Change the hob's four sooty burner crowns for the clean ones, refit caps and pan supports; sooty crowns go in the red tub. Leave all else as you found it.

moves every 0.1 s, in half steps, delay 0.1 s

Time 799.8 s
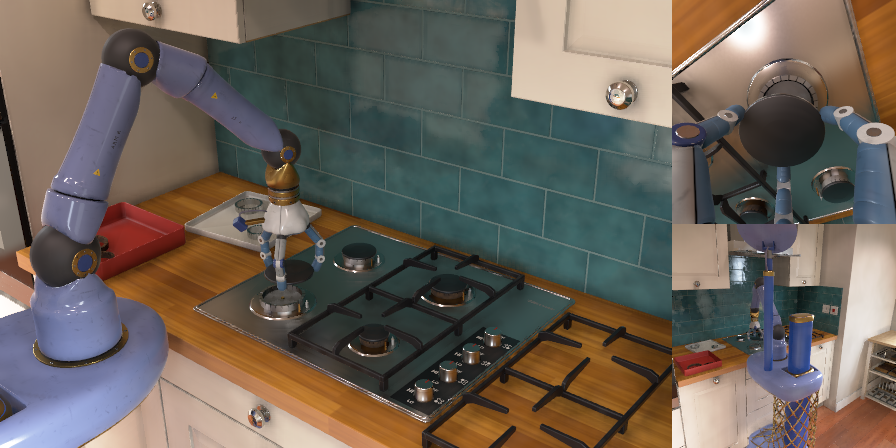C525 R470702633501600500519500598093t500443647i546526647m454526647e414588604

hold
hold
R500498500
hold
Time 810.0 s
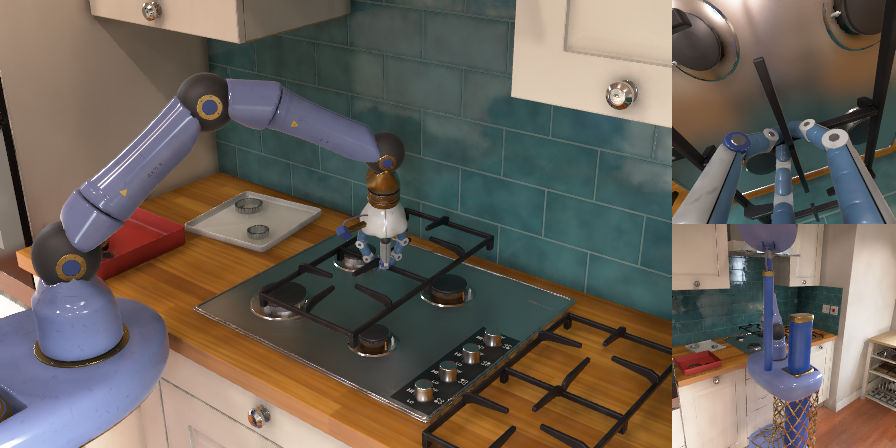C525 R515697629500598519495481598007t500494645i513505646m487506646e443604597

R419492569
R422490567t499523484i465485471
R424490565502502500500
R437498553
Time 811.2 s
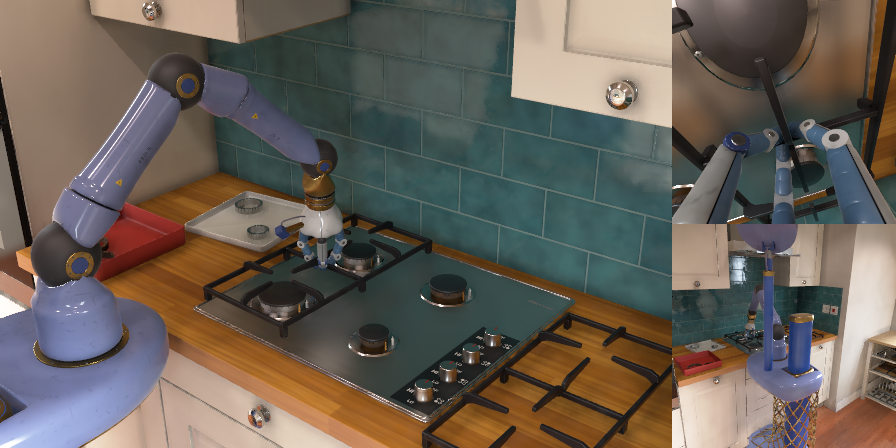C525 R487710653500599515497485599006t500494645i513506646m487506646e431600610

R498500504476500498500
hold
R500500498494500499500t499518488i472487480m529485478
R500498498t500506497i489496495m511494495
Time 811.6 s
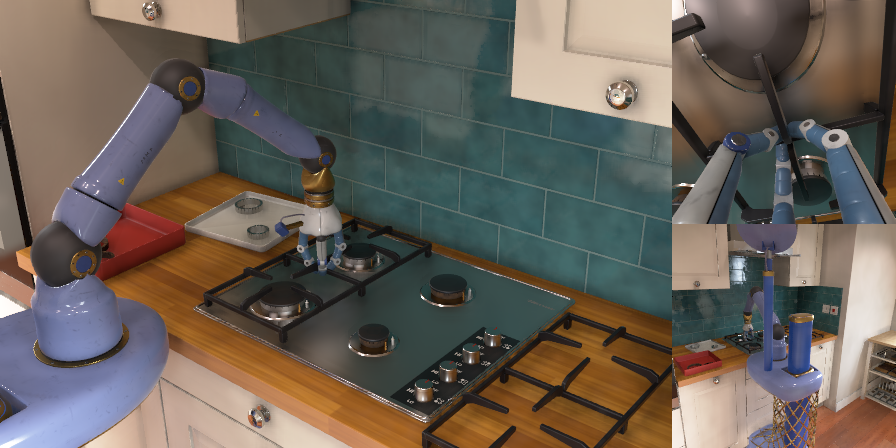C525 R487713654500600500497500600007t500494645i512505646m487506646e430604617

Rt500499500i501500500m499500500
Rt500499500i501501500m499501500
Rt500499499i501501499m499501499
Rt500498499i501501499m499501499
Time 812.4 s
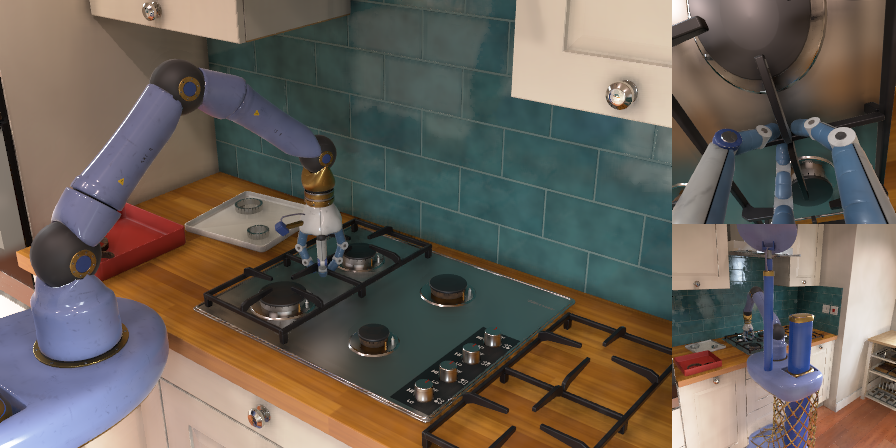C525 R487712653500600500497500600023t500484645i519509646m481510646e430604617

Ri508505500m492505500
Rt500494500i502501500m498501500
R500498500
R498482500
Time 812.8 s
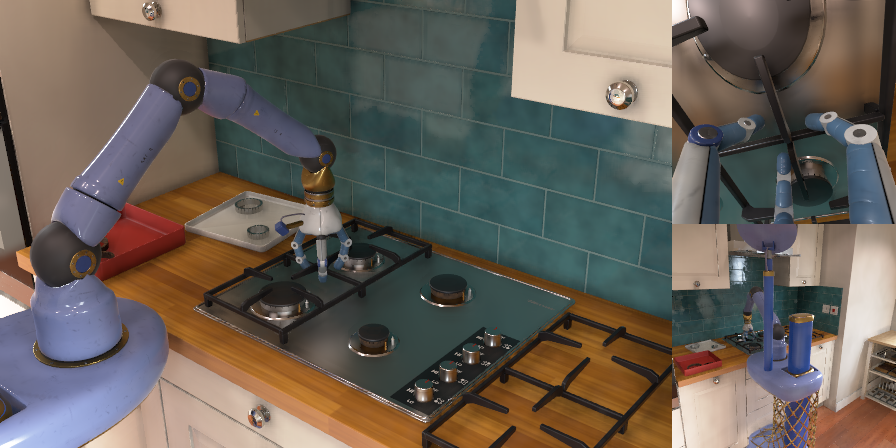C525 R487712653500600500497500600055t500466646i531518646m469518647e430604617

R498464500
R500452500
R502448500e482484494
R502458498
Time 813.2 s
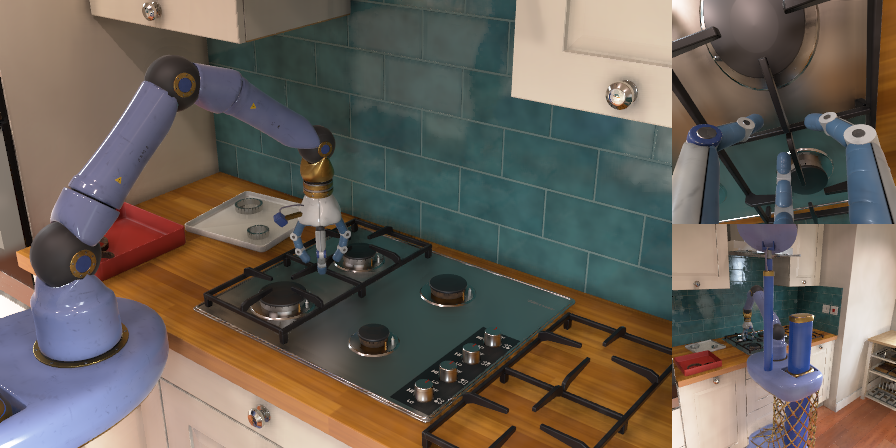C525 R487706653500600500497500600054t500465647i531517646m469518647e428602616

R500470498
hold
R500494500
hold
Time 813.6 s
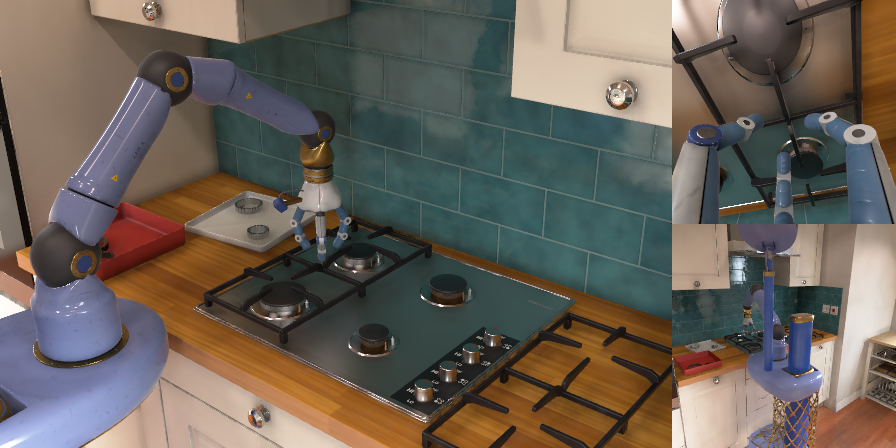C525 R487700653500600500497500600054t500465647i531517646m469518647e425600615

hold
hold
R510502477500504500500t500494500i505503500m495503500
R520502454500510500500t500493500
R531502428500514500500t500495500
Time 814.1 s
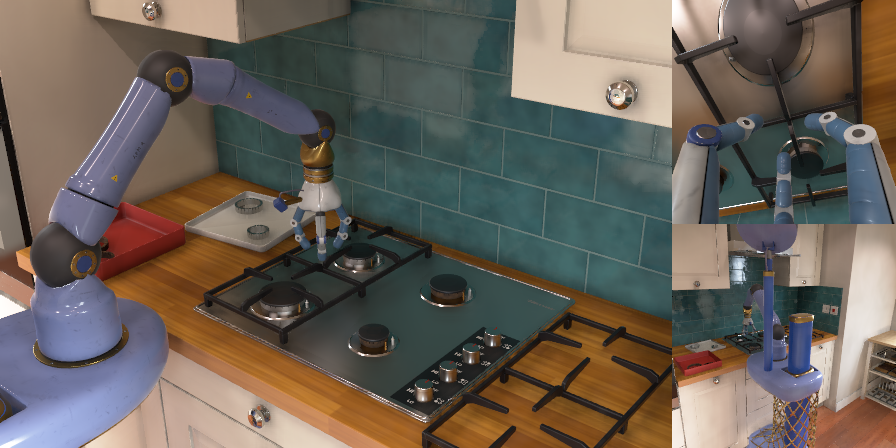C525 R488700652500600499498501600057t500464647i532518646m469518647e426599614

R536504413500516500500
R539504405500516500500
R537504401500516500500
R537502401500516500500
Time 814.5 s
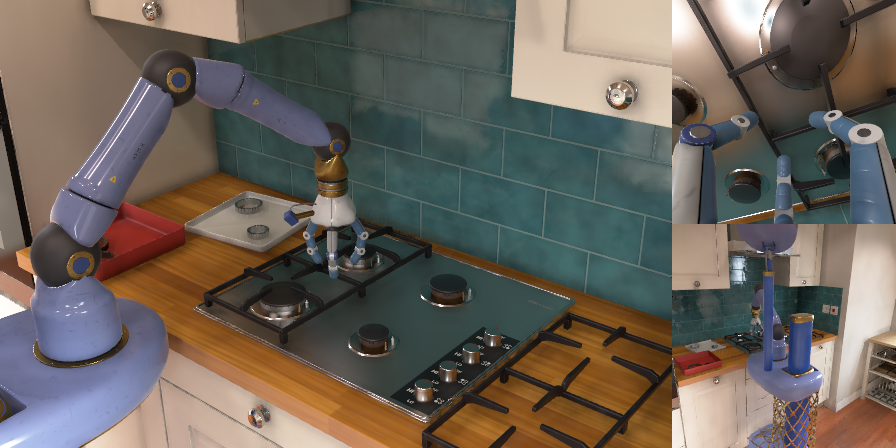C525 R495701634500600500509500600066t500459647i535520646m465520647e429598608

R535502403500518500500
R537502401500518500500
R537502403498516500500
R534502411498516500500
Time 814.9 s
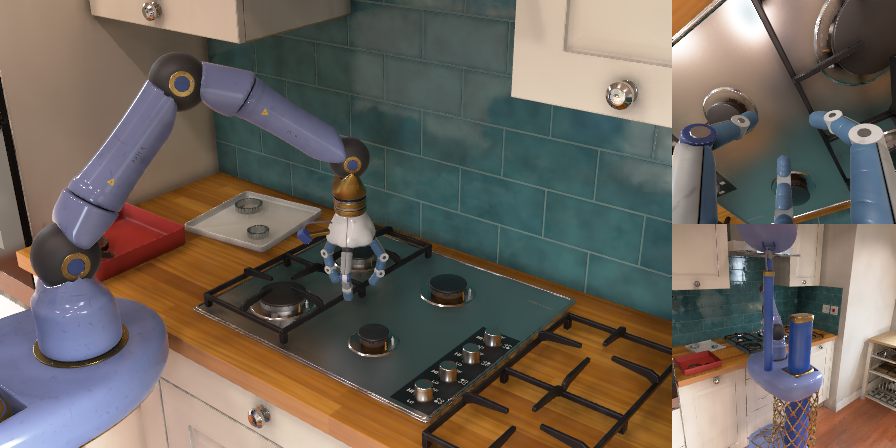C525 R503701614500600500521500598066t500459647i535520646m465520647e434598600

R531502420500514500500
R523502442500510500500
R515500463500506500500
R508500483
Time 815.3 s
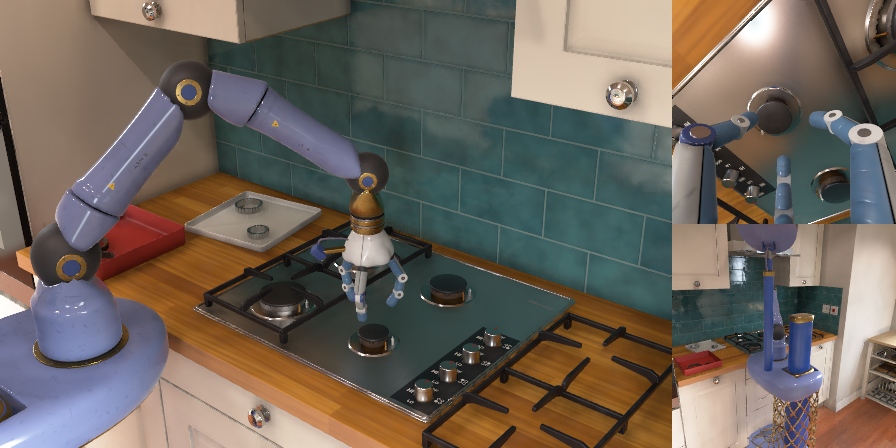C525 R510702597500600500531500595066t500459647i535520646m465520647e439599594

hold
hold
hold
hold
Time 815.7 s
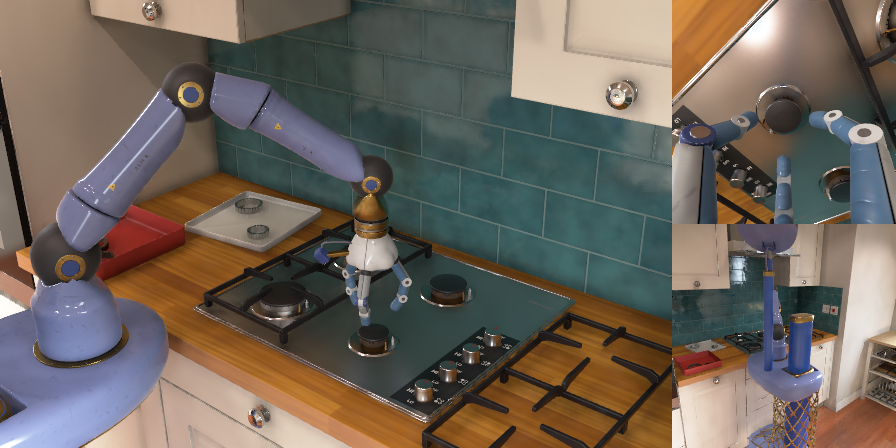C525 R511702595500600500532500595066t500459647i535520646m465520647e440600593

R500520498
R498540498
R498548500e515518513
R498544500e515518513
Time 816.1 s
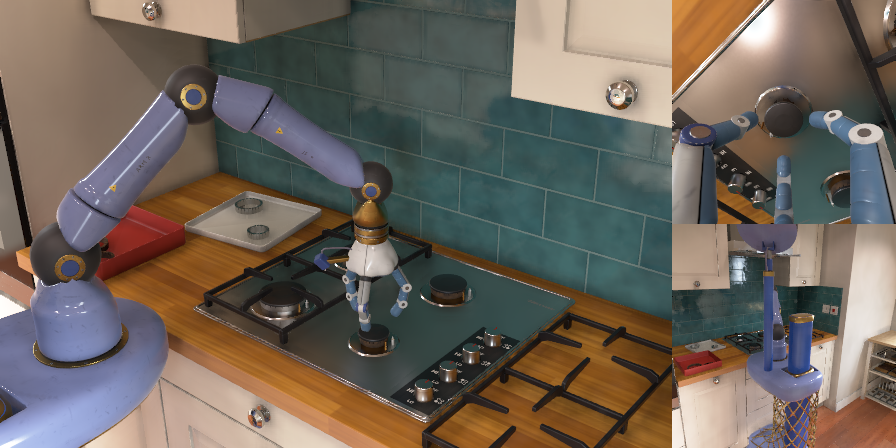C525 R511706594500600500532500595066t500459647i535520646m465520647e441601593

R500536500e511514507
R502526500e510510501
R500514500
hold
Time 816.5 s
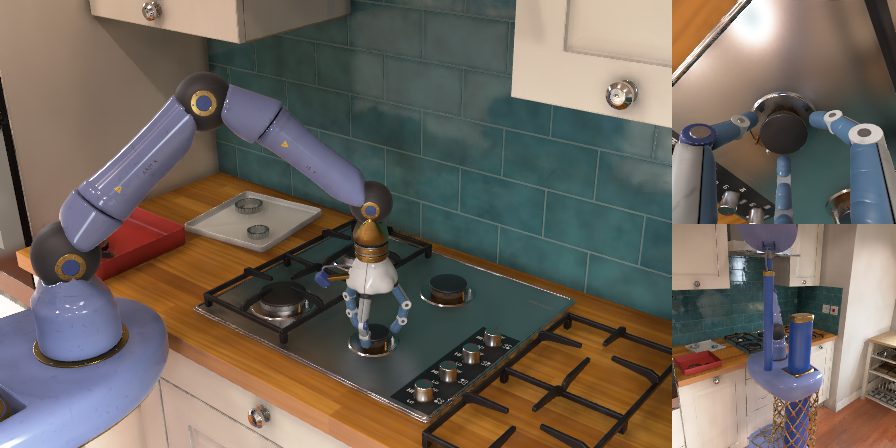C525 R511714595500600500532500595066t500459647i535520646m465520647e444605595

hold
Rt500503500i498499500m502499500
Rt500505500i496498500m504498500
Rt500505500m504498500
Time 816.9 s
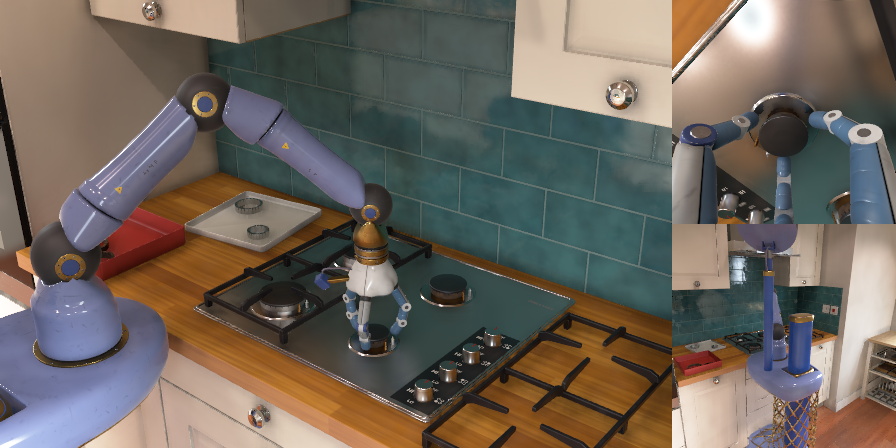C525 R511714595500600500532500595064t500460647i535520646m465520647e444605595

Rt500505500i496498500m504498500
Rt500505500i496498500m504498500
Rt500501500m500499500
Rt500501500i499500500m501499500
Rt500505499i495497499m506496499
R500498500t500507498i494496498m508495498
R500486500t500507498i493496498m508495498
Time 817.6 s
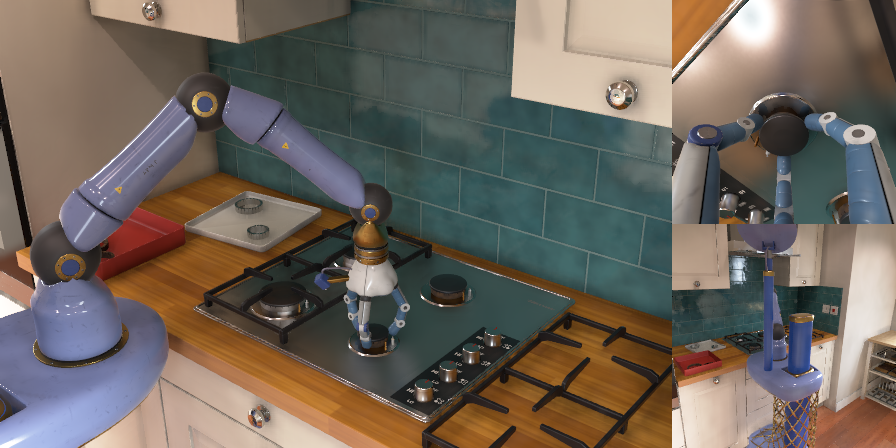C525 R511714595500600500532500595055t500465647i530518646m469518647e444605595

R500472500
R500456500
R498448500
R500454498
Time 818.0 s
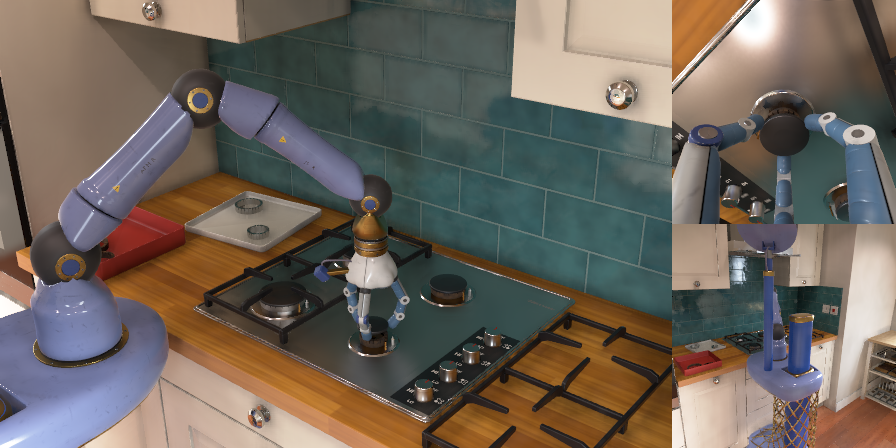C525 R511709595500600500532500595054t500466647i530518646m469518647e442602595

R500468498
R500484500
hold
hold
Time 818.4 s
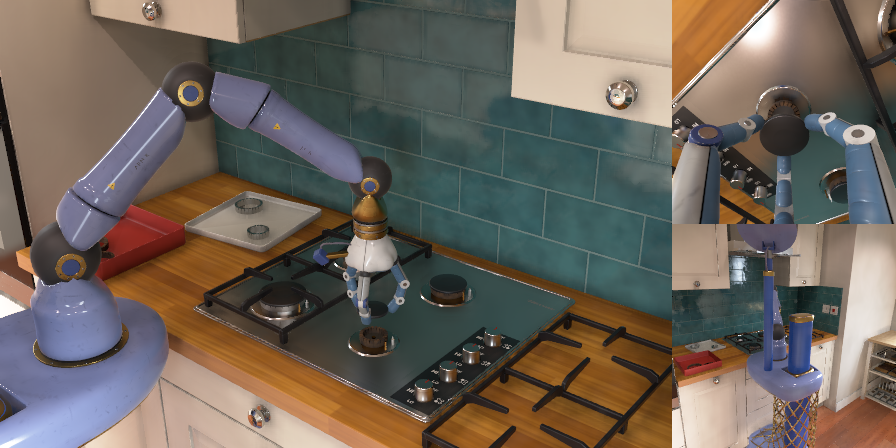C525 R511702594500600500532500595054t500466646i530518646m469518647e440600594

hold
R499498516500510500500
R497498536500518500500
R495500556498526500500
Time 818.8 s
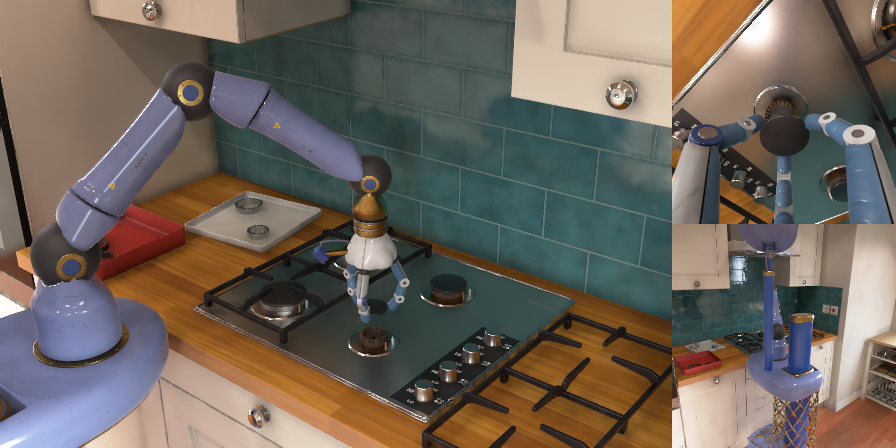C525 R511702597500600500536500593054t500466646i530518646m469518647e439600594

R494500568500532500500
R493500574500534500500
R491500576500534500500
R491498578500534500500
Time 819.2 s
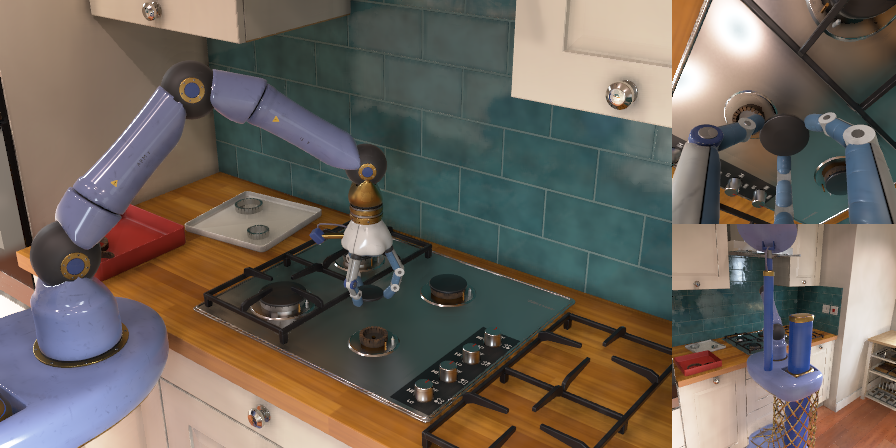C525 R509702611500600499557501582054t500466646i530518646m469518647e438601602

R491496574502534500500m508496498
R491496574502534500500
R492498572500534500500
R492502562500532500500
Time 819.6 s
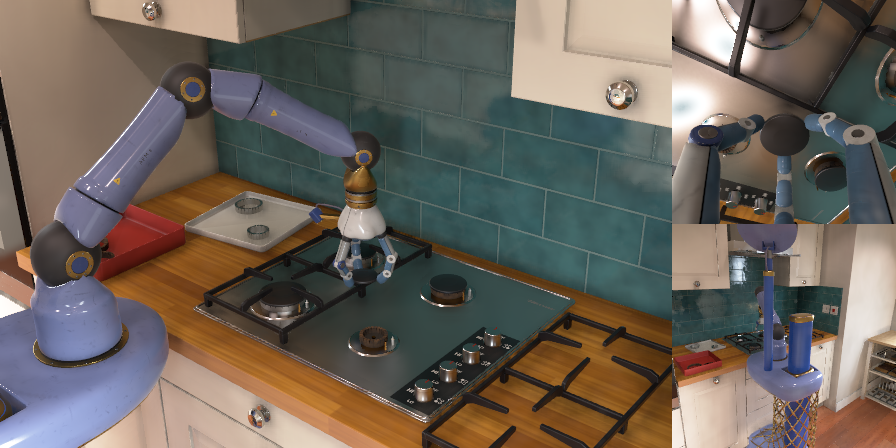C525 R507701627500600500576500565053t500466646i530518646m469518647e435604610

R493508552500528500500
R495526536502518498500
R498542520
R499540508500500500500
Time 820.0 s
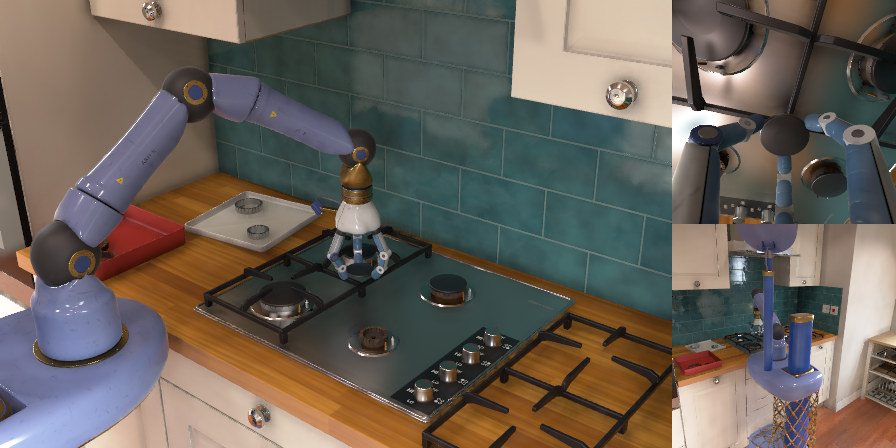C525 R506705637500600500586500551053t500466646i530518646m469518647e435607616

R500528502
R500514502
R500504500t500504499i495496499m506497498
Rt500501500i498499500m502499500
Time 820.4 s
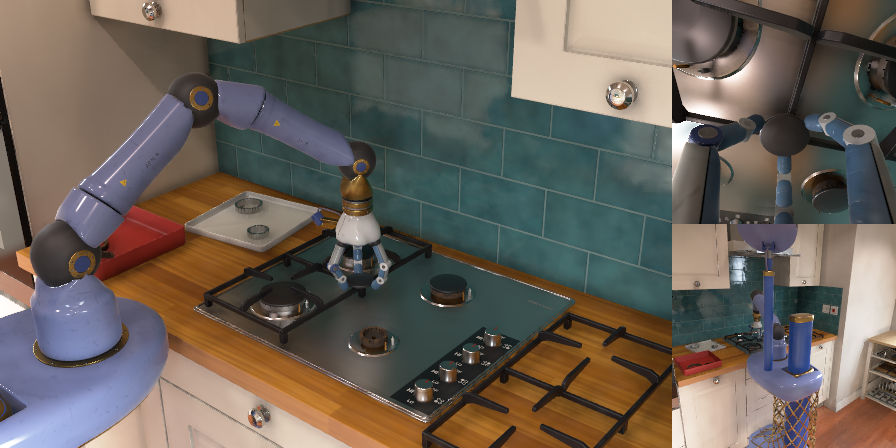C525 R506711637500600500586501552053t500466646i530517646m470518647e436611618

Rt500499500i500501500m499500500
Rt500499500i501501500m499501500
Rt500498500i502501500m498501500
Rt500498500i502501500m498501500
Rt500496500i503502500m496502500
Rt500496500m497501500
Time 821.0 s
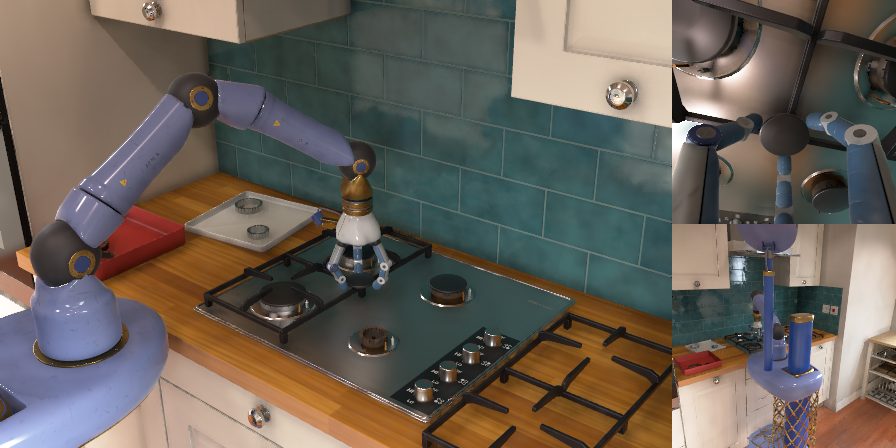C525 R506711637500600500586500552059t500464647i532519647m467519647e436610618

hold
hold
hold
hold
R500474496e490492499
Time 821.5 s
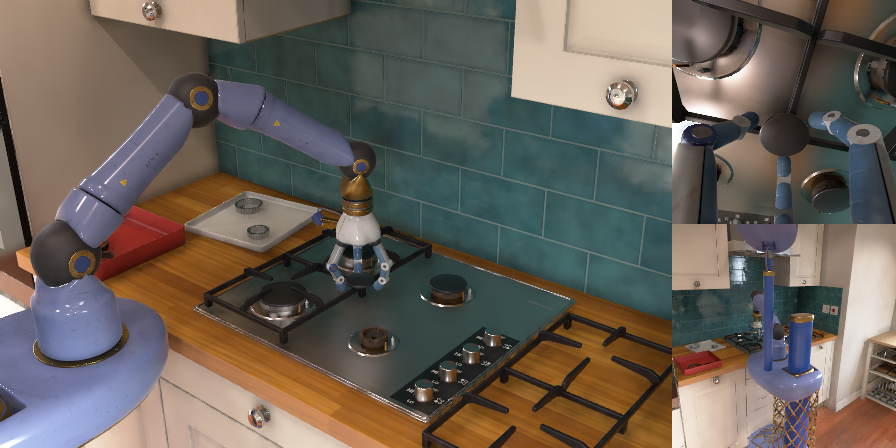C525 R506711637500600500586500552065t500460647i535520647m465520647e436610618

R501452490500498500500t500501500i499499500m501499500
R503454472500488500500
R507470450500476500500
R506488432500468500500
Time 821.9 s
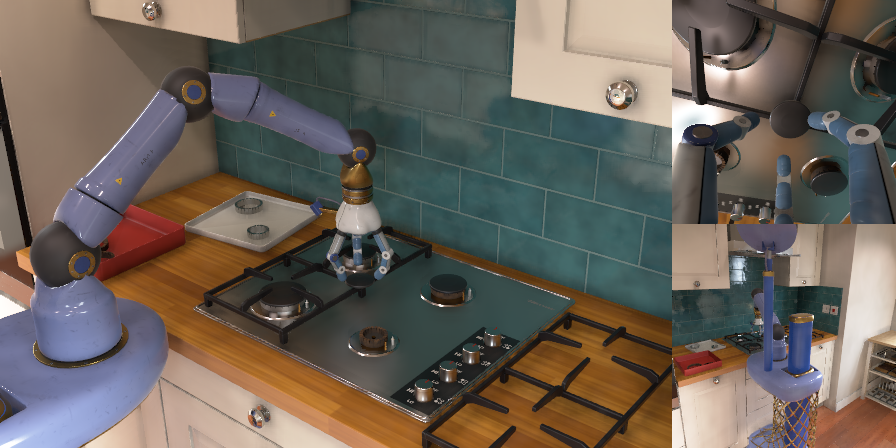C525 R507703633500600500582500557063t500460647i534520647m465520647e434607616

R507496422500464500500
R507498418500462500500
R507498418498462502500
R508500416498464500500
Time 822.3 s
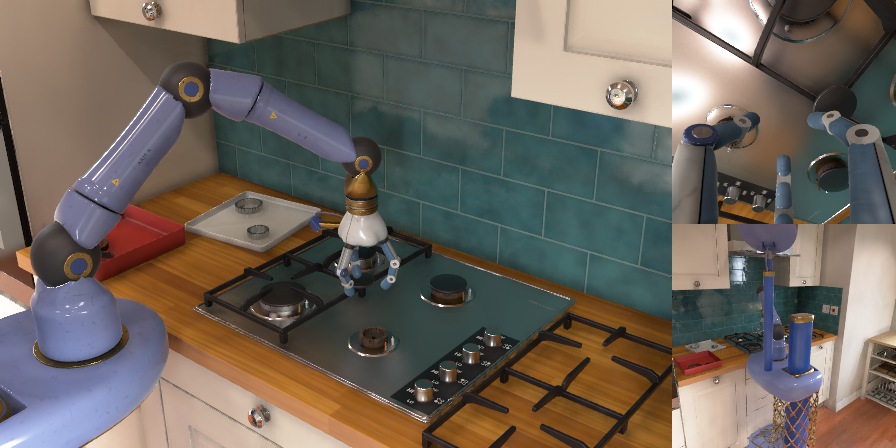C525 R508702617500600500564500577063t500461647i534519647m466520647e436602607

R508500416500464500500
R507500422500466500500
R508500432498468500500
R507500450498476500500
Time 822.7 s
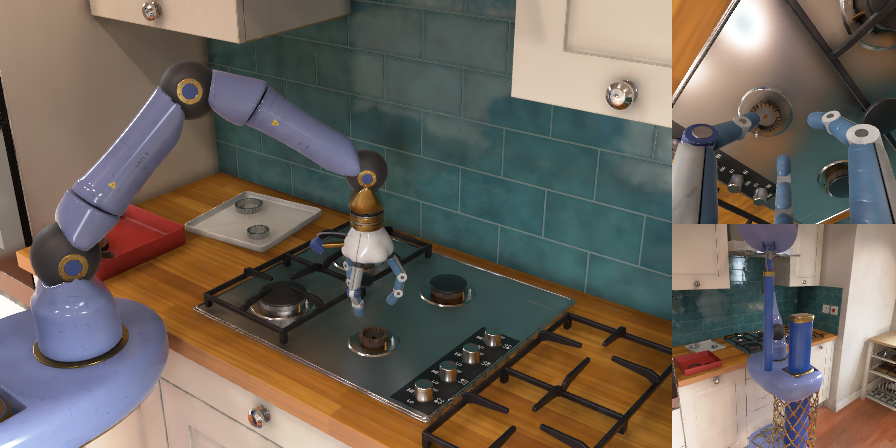C525 R510702600500600500542500591063t500461647i534519647m466520647e438600598

R503498468500484500500
R501498484500492500500
hold
R500500498
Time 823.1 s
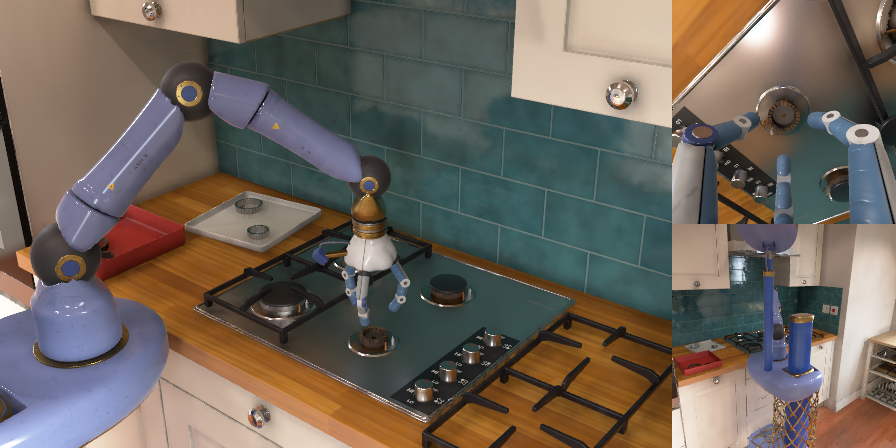C525 R511702594500600500532500595063t500461647i534519647m466520647e439599593

hold
hold
hold
R502524500
R504546500
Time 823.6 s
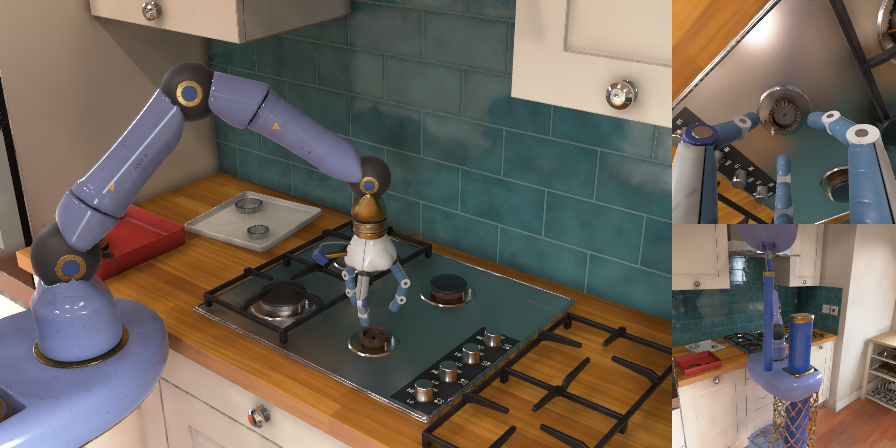C525 R511702594500600500533500595063t500461647i534519647m466520647e439599593

R504554500
R504550502
R500538504
R500528502
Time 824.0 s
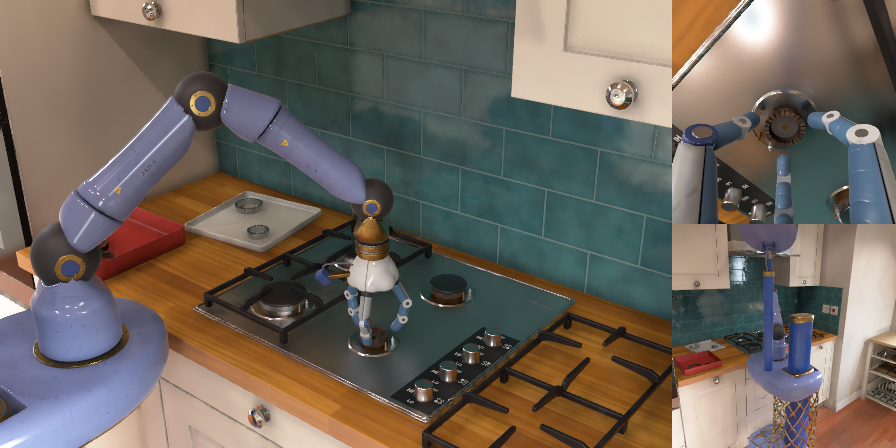C525 R512713594500600500533500595063t500461647i534519647m466520647e444604594

R500514500
hold
hold
Rt500503500i498499500m503499500
Rt500509500i493496500m508496500
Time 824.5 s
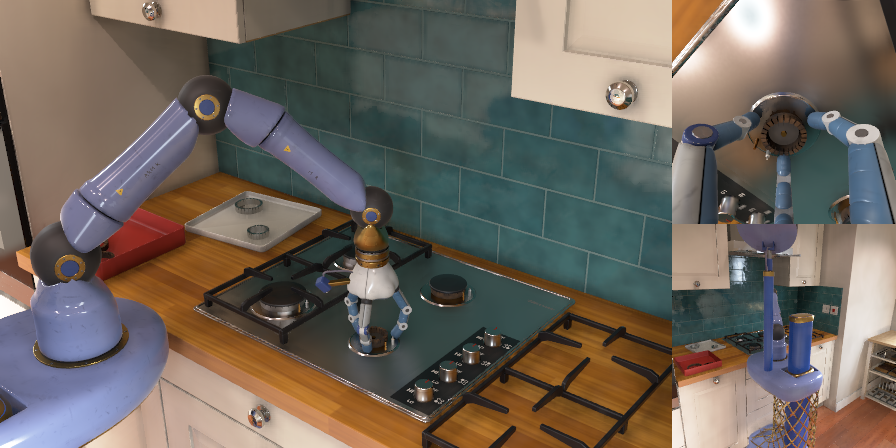C525 R512716595500600500533500595063t500461647i534519647m466520647e445606594

Rt500506500i495497500m505497500
Rt500504499i494497499m506496499
Rt500502500i498499500m502499500
Rt500501500i499500500
Rt500504499i495497499m505497499
Rt500508498i490494497m510494497
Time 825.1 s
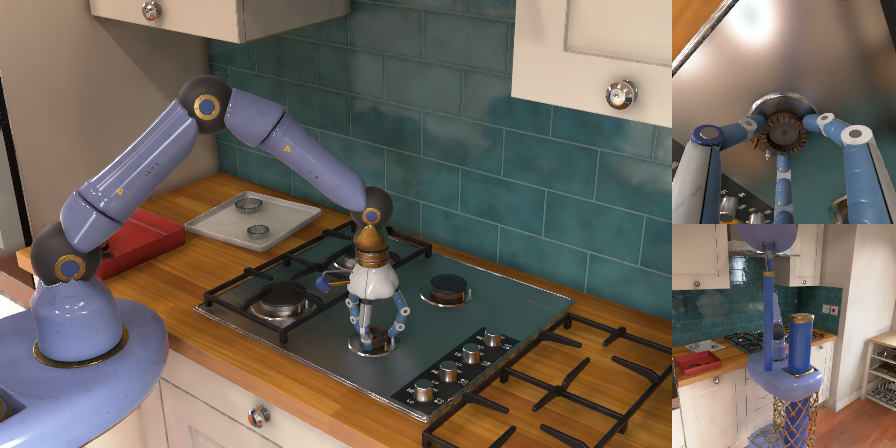C525 R512716595500600500533500595050t500467647i529517647m472516647e445606594

Rt500509497i488493496m512493496
Rt500509497
R500496500
R500484500e493494507
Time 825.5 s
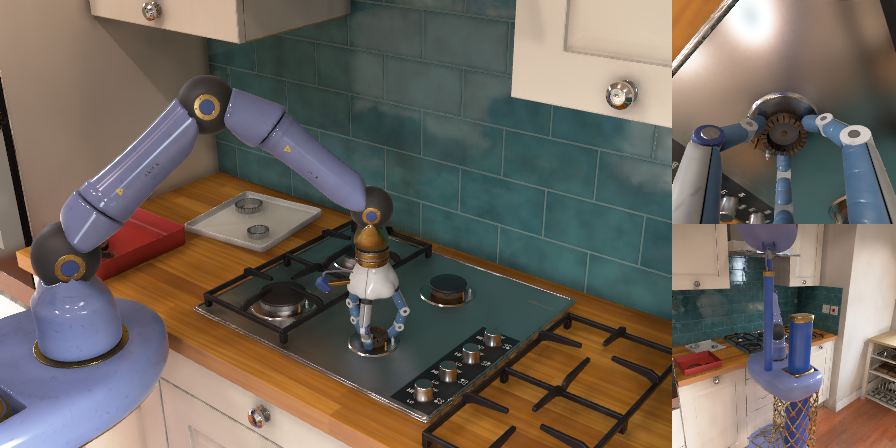C525 R512716595500600500533500595047t500469646i527516646m473516647e445606594

R498468498
R496450500
R498442500
R500450500
